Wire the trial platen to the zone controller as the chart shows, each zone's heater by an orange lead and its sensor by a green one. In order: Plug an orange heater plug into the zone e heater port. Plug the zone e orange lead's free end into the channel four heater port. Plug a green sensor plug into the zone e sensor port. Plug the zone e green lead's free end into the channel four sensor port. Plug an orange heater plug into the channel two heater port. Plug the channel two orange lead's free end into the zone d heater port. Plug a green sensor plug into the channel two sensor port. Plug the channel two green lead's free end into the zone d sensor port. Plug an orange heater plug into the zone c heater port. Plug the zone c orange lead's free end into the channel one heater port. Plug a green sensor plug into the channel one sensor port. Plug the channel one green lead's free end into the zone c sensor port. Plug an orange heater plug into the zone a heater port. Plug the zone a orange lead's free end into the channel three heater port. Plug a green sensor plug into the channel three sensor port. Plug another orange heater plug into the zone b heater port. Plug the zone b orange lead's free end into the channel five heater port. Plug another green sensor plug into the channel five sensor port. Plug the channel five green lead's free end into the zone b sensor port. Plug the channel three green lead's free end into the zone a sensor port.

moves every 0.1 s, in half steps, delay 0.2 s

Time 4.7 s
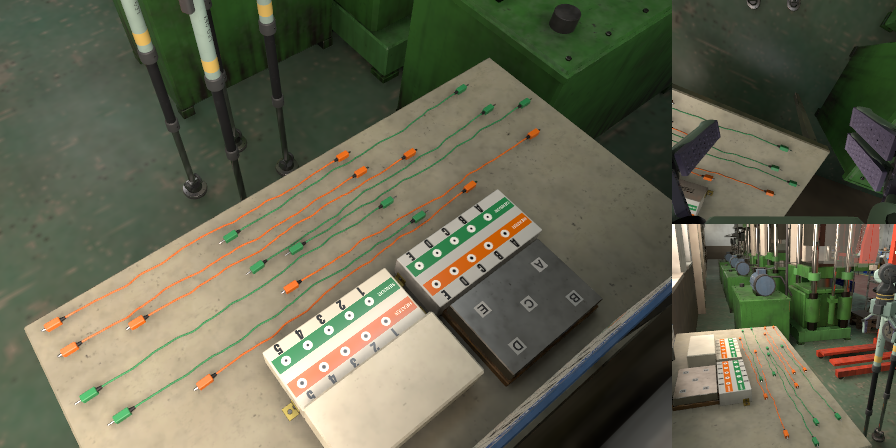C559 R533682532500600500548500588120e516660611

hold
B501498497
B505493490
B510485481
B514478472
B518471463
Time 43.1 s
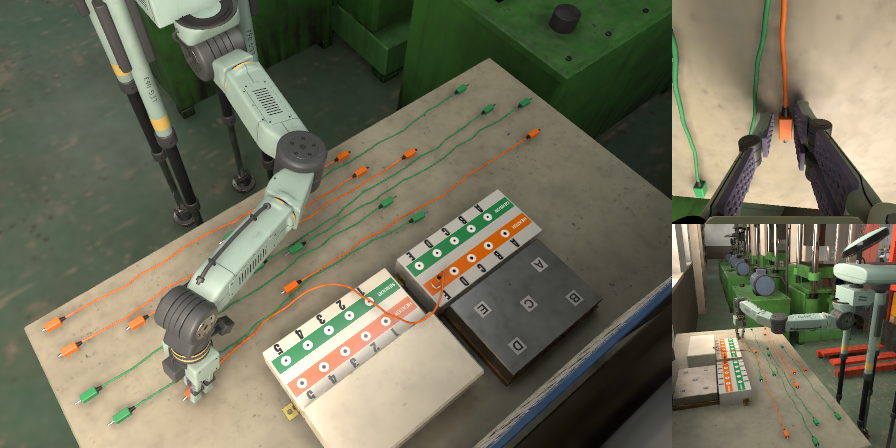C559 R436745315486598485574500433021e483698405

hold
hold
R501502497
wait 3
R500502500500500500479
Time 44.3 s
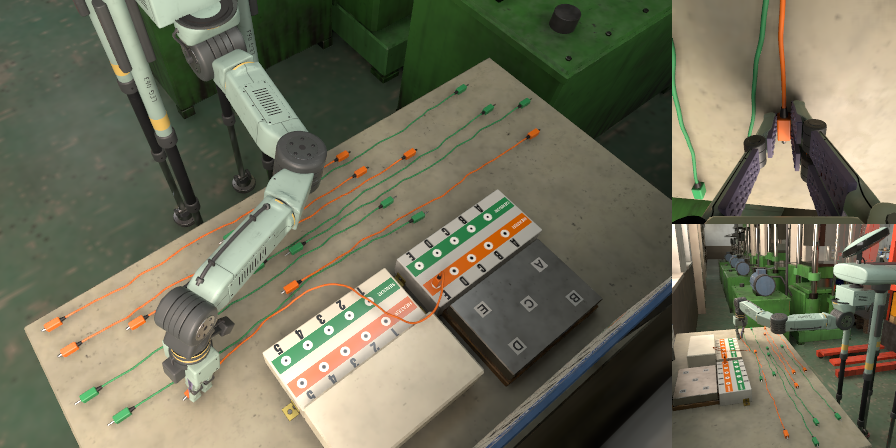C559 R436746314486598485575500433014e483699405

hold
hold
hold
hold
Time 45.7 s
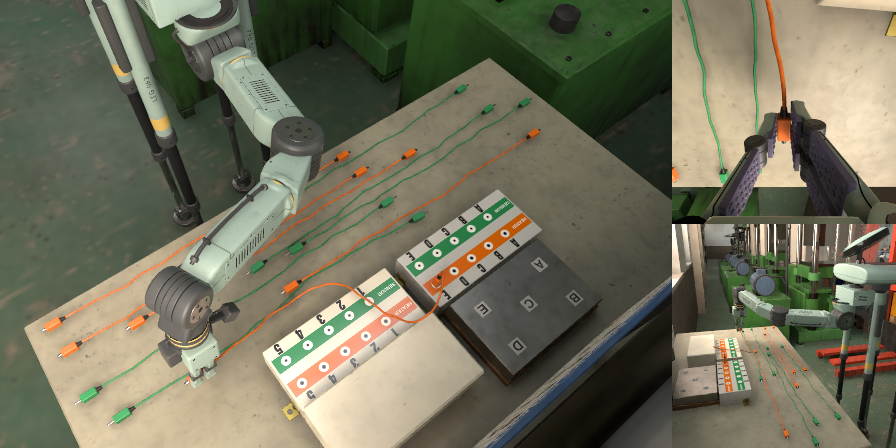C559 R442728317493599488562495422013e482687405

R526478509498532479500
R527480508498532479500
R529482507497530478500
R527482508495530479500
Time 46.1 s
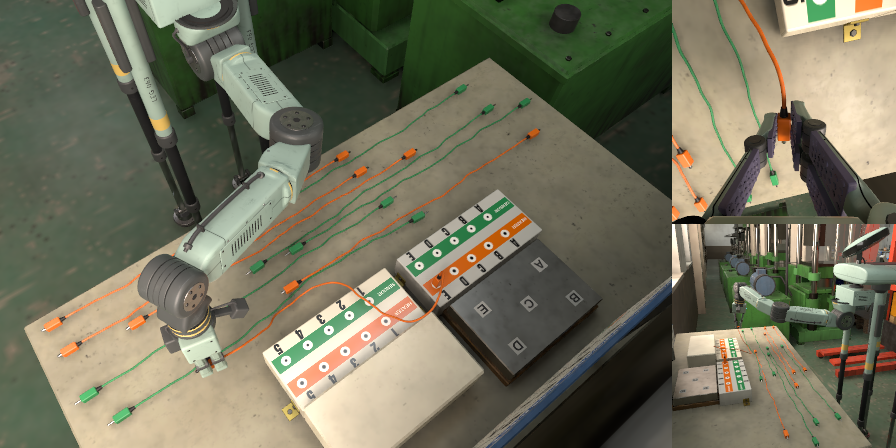C559 R448723319504599489540488409013e482682406

R524484508495530479500
R527486508493530478500e522478522
R529488507492530477500
R529490507492528477500
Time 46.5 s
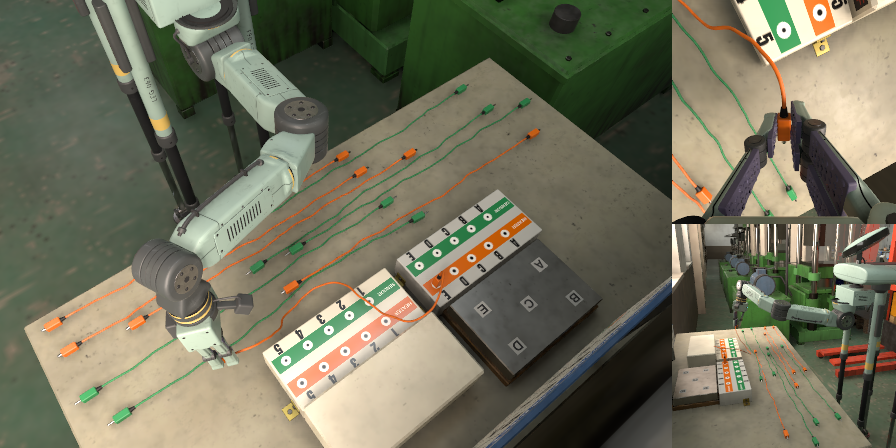C559 R453719321516597484516481403013e485679408

R528490505492526477500
R528490505492526477500
R529492507489526476500
R529494507488526475500
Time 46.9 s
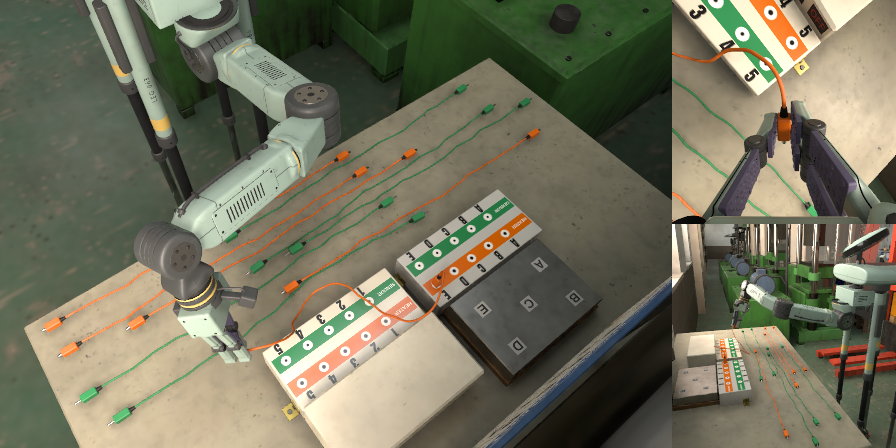C559 R460716322528592473491474404013e491675414

R531496506487524473500e528482534
R528494505489522473500
R528494505488522472500
R529496504488522472500
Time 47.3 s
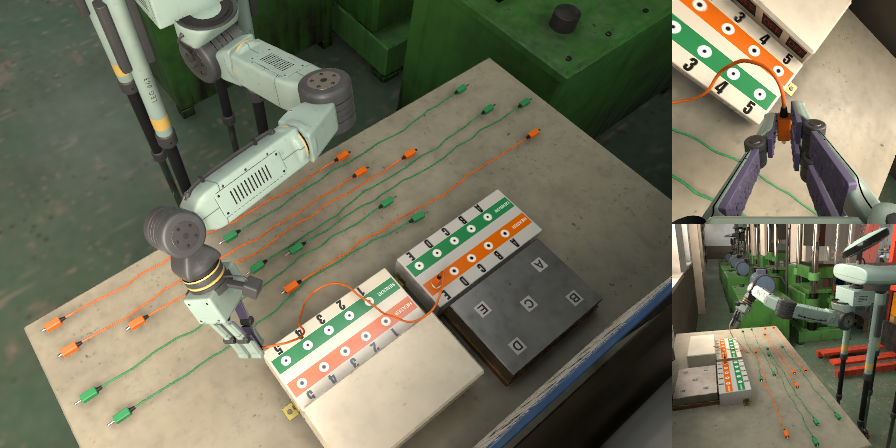C559 R466715323538583459468470410013e497672420

R531500506487520470500
R529500504487518470500
R529500504487518470500
R529502504487516470500
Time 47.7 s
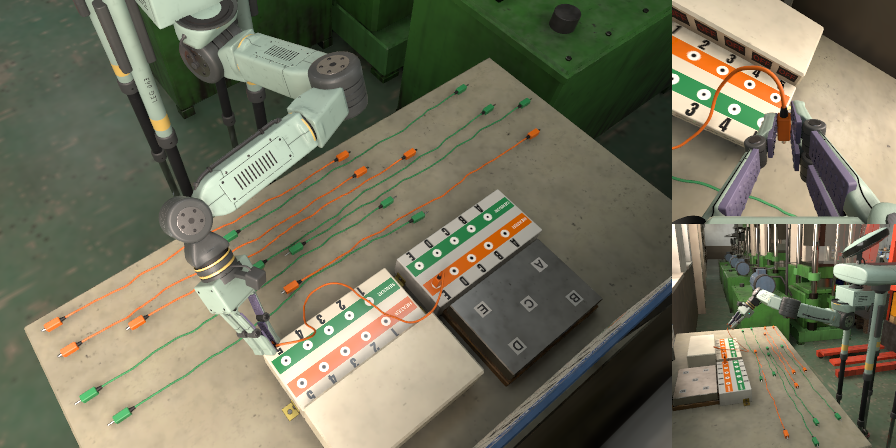C559 R472714325547569445448471419013e502670427

R529504504488516467500e520514523
R531504503486514466500e521522517
R533508502486512466500e517514518
R533510502489512466500
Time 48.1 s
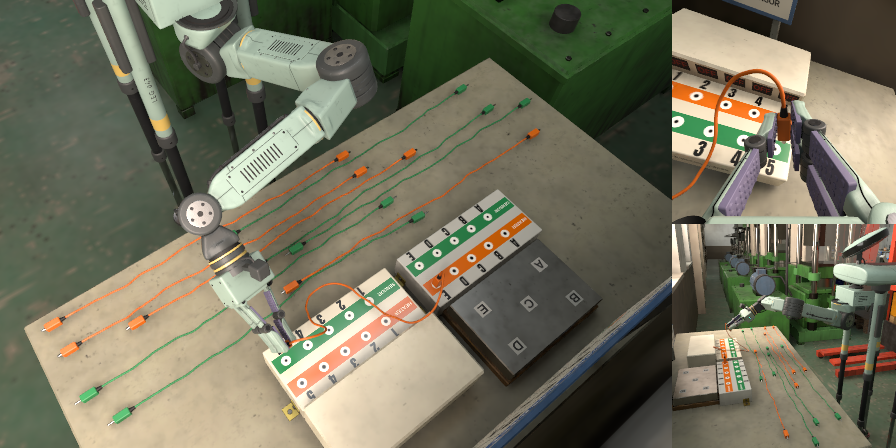C559 R478715325553552433433478429013e506670433

R533516499491510465500
R537520497489510466500
R539532493492508474500
R538540489495504482500
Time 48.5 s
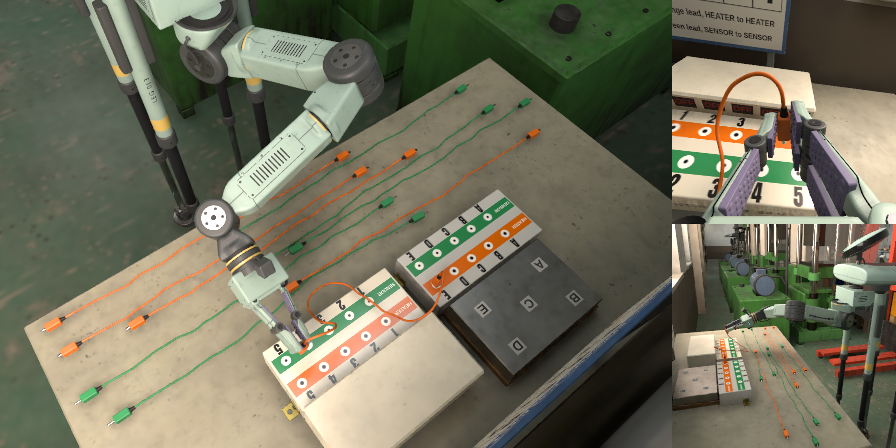C559 R485717326558532425423491437013e508672436

R528534488
R513522491
R504508495500500500500
hold
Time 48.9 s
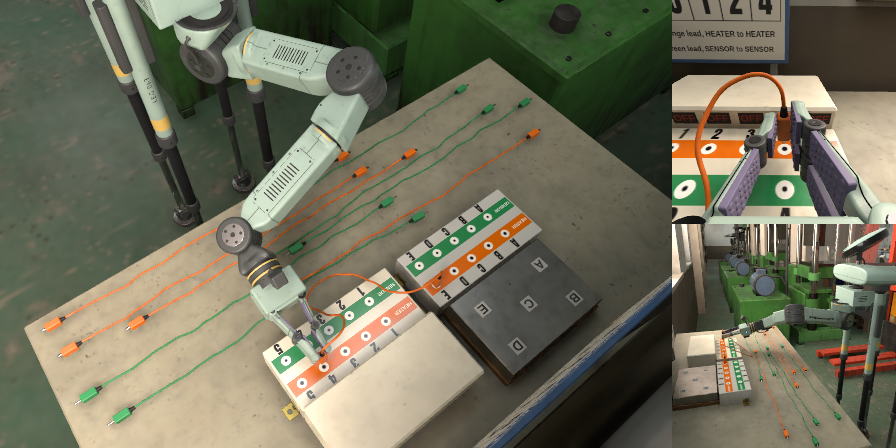C559 R493724324559520421420500440013e510676436

R500502500
hold
hold
R497502499
R496506498
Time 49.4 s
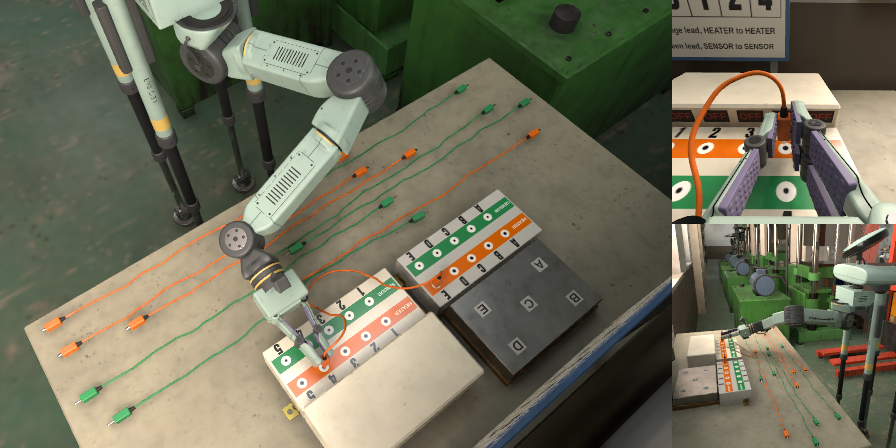C559 R493725323559520421420500440013e510677435

R496508498
R499508498
R500508500
R500506500
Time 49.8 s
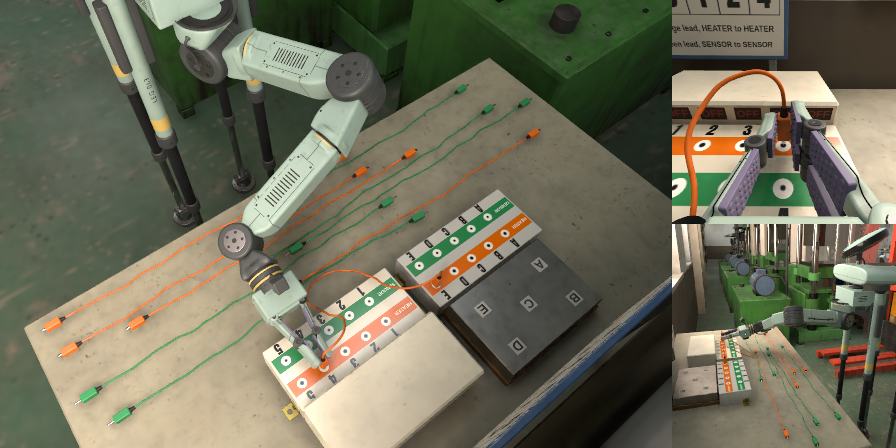C559 R493726323559520421420500440013e510678435

R500506500
R497506499
hold
hold
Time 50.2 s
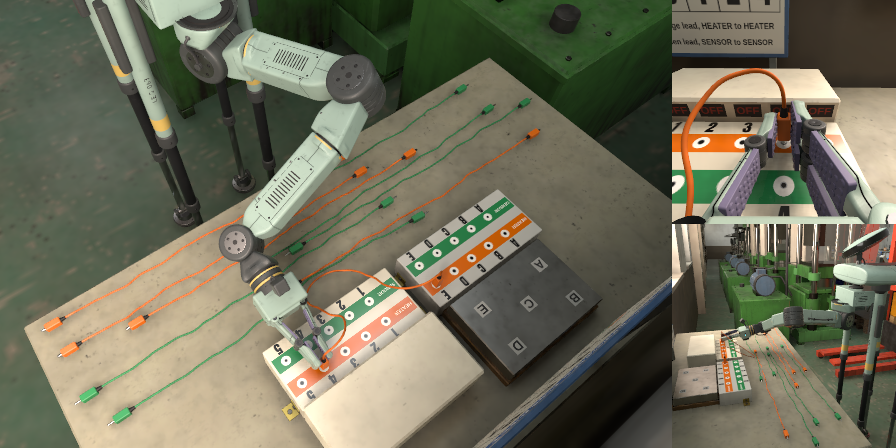C559 R493728323559519422420500440013e510679434

hold
R498506501
R498510501
R498514501503500501500
R497516499504500502500
R497518499
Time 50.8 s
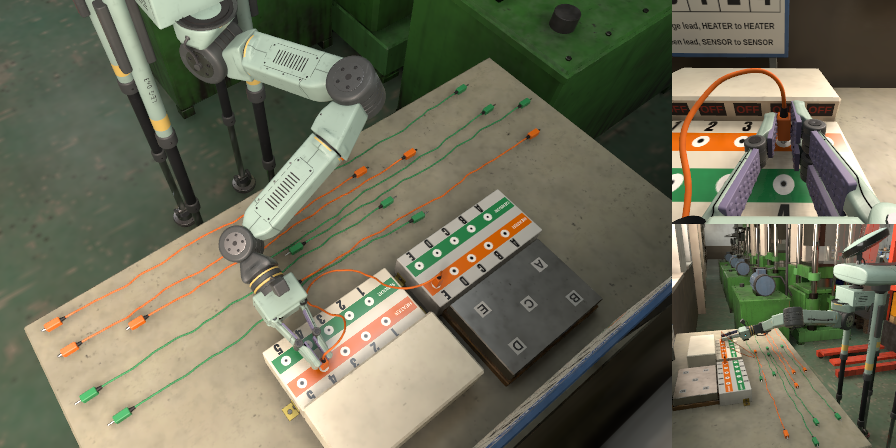C559 R493728323559519421420500440013e510680434

R497520499505502504500
R497520499
R497518499
hold
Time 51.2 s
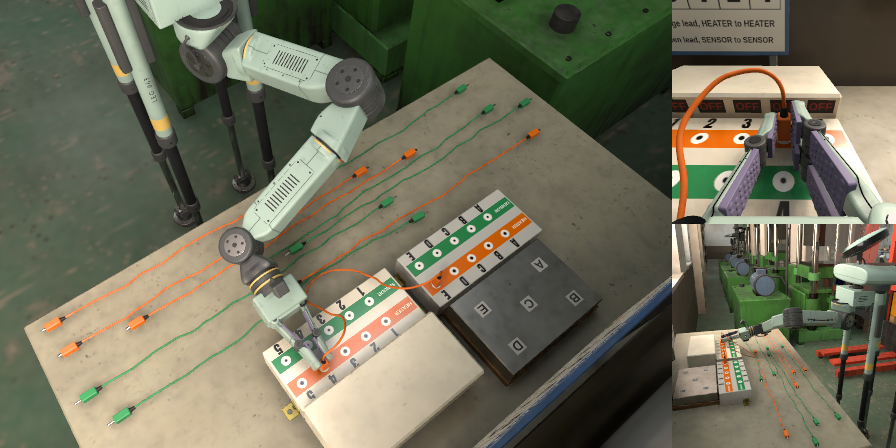C559 R493730323559519422420500440013e510681433

hold
R497512499
R498506501501500502500
R497500502
R496496501
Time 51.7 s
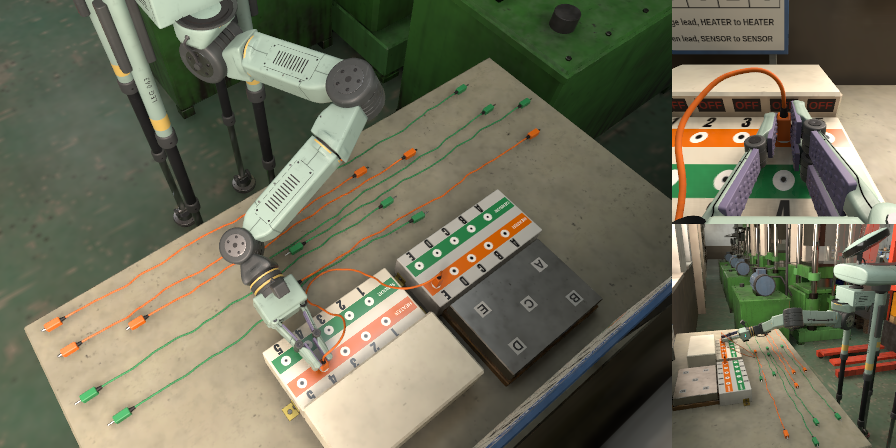C559 R493730323559519422420500440013e510681434

R496494501500502500500
hold
hold
R496496501500500500514
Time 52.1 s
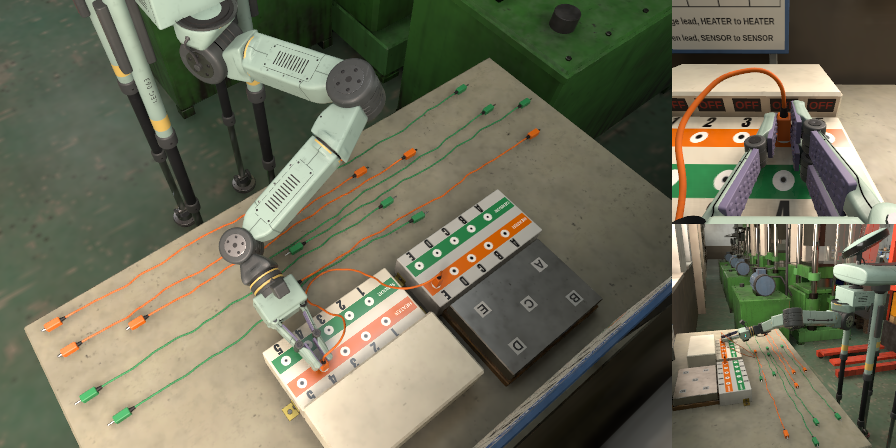C559 R493730323559520422420500440013e510680434

R496498501500500500508
hold
hold
hold
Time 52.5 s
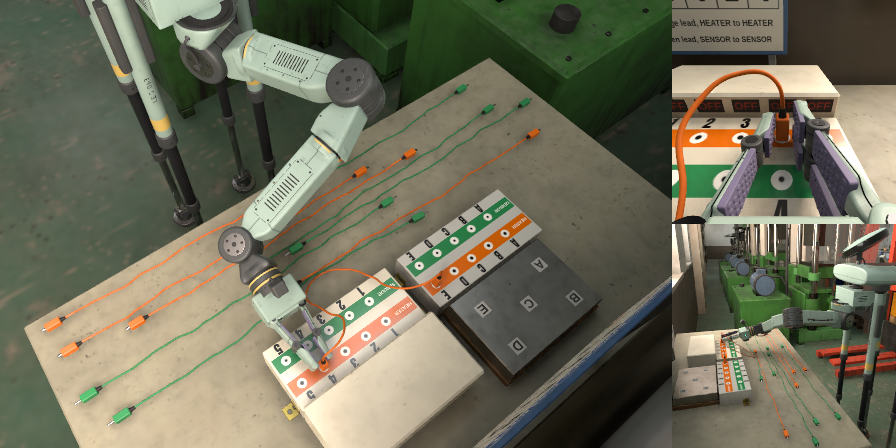C559 R492729323559520422420501440021e509680434

hold
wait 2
R497498507
R490496514e499490503
R479490526e501486504
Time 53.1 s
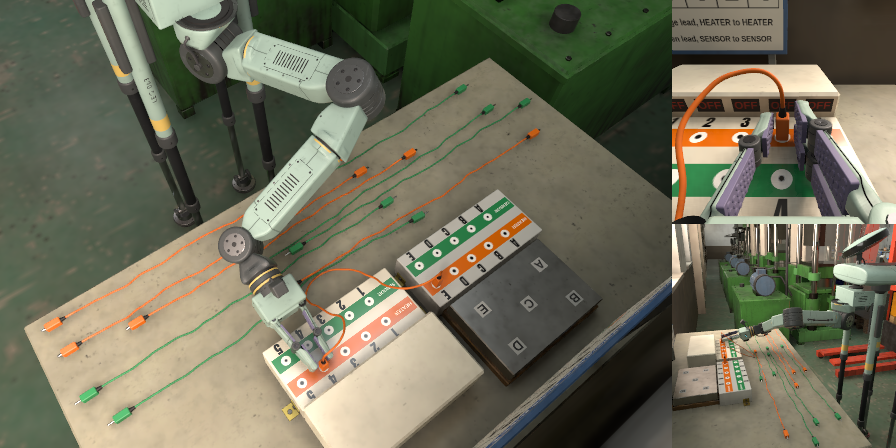C559 R492729323559520422420500440021e510680434

R473484535e500484507
R472476538e502480511
R475472534e501480512
R481474525e500482507
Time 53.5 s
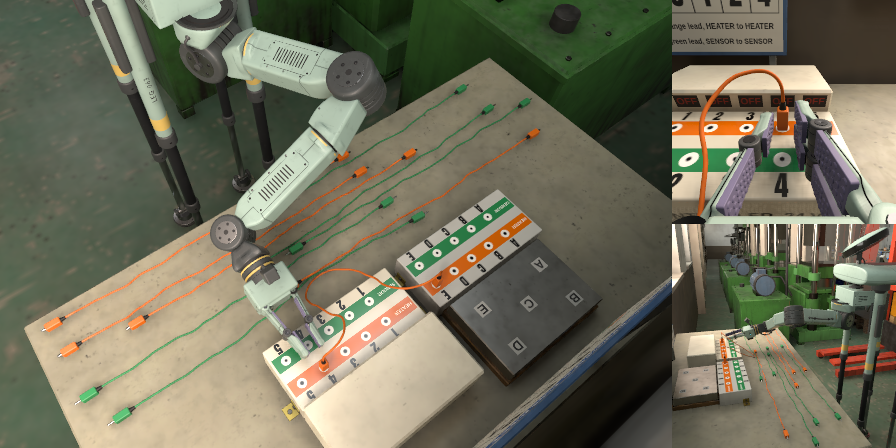C559 R488727329559520421420500440021e510678435

R487484516e499488506
R497492507
R499500503
hold
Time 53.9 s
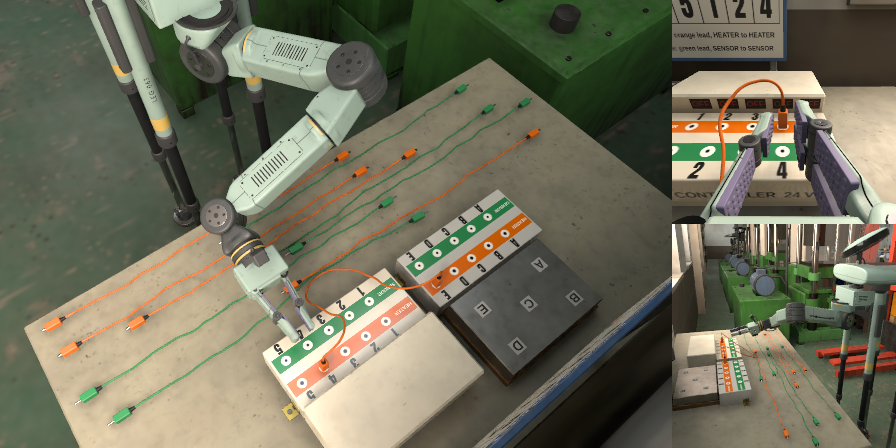C559 R484722334559520421420500440021e510674437

hold
R498494504
R495486511498502501500
R493478519492508503500
R493474526487514506500
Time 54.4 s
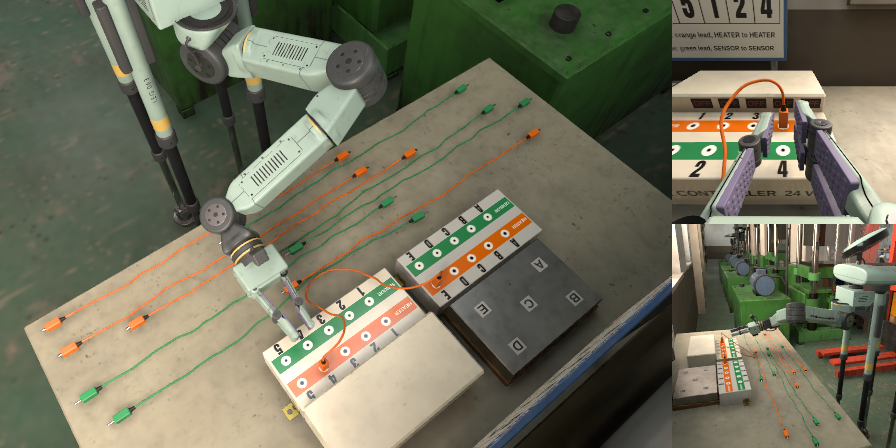C559 R484722334559520422420500440021e510674437

R499476527481520508500
R505480525480526509500
R510484525477530508500
R511484527477530508500
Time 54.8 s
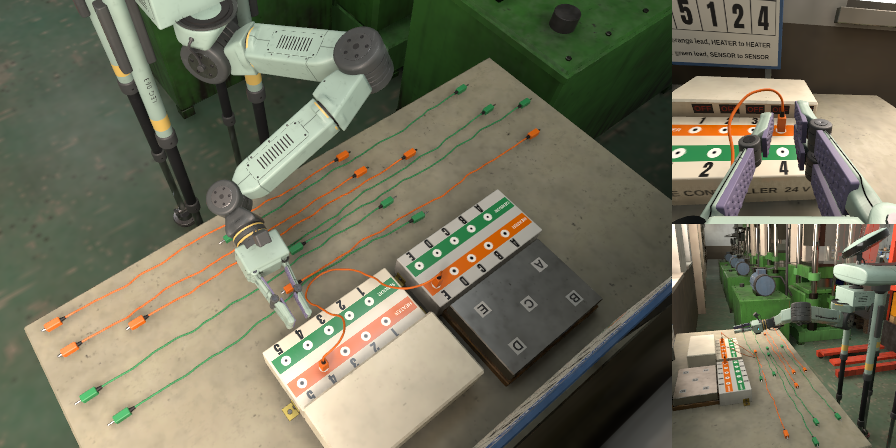C559 R483717339551515415415493448021e514672446

R512488525477532508500
R516488528477532506500e526534599
R521488532478534503500
R526488535483534500500
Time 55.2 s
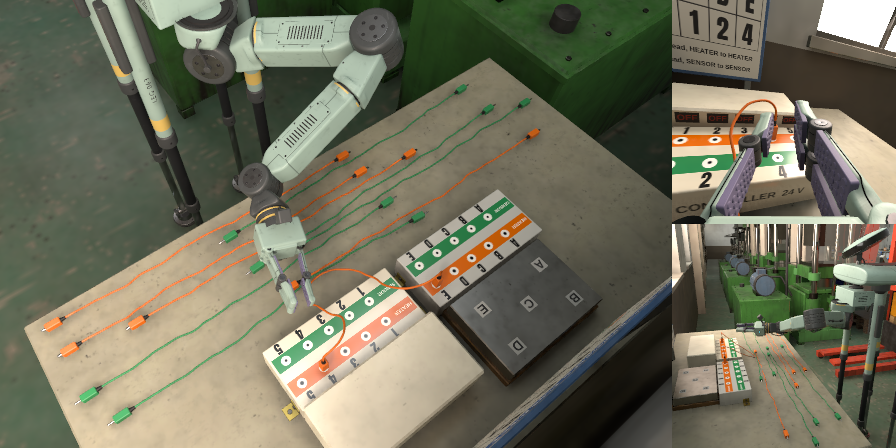C559 R485713344531503405407480470021e521677465

R536492543489534495500
R544494550496536491500
R550498553507532486500
R554502551518526480500
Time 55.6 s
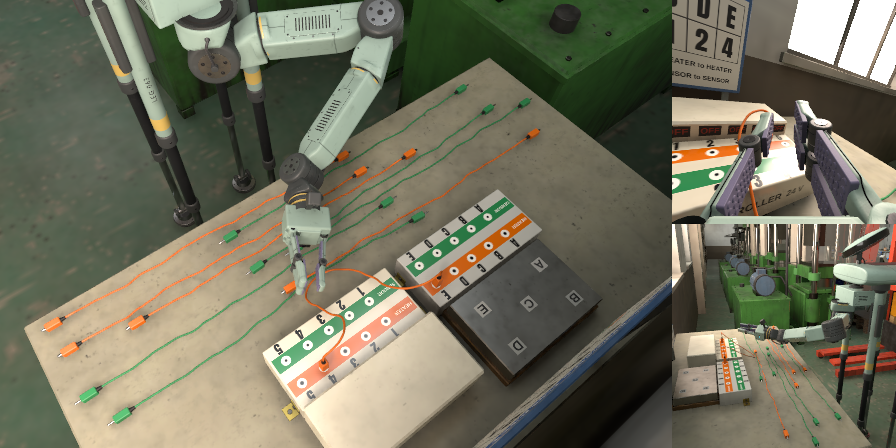C559 R490711352507491401403478495021e524685489

R550506546527520479500
R545508537528514481500
R541508535531510482500
R537506533532510483500
